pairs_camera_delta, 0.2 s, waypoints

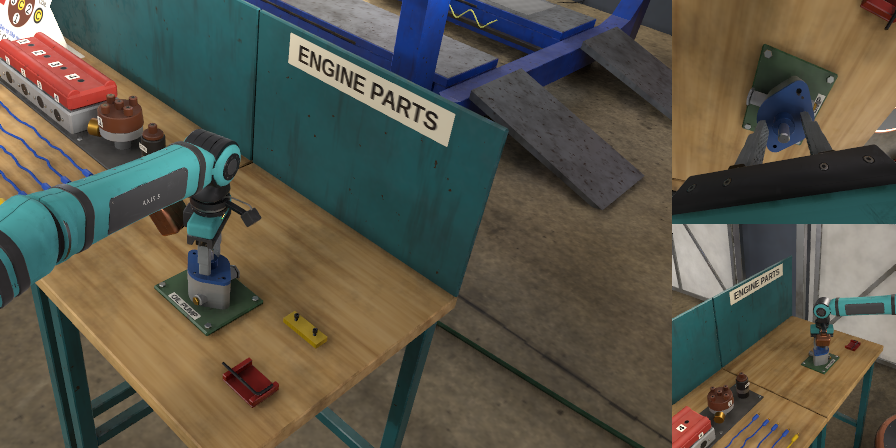R -238 66 1264, -11 79 60, -18 58 -80, 46. Camera 930, 11 -79 -60

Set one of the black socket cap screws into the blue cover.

position x=+1 y=-8 z=-5
